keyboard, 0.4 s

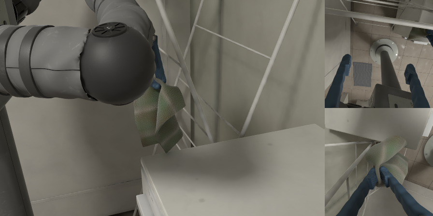R -24 281 786, 37 89 26, -73 45 -52, 4. L -173 70 982, 0 100 0, 26 0 -97, 124. Camera 1328, -2 41 91, 100 4 0

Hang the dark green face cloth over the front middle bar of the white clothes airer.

R> a17 f38 w83 i6 e6 l7 x4
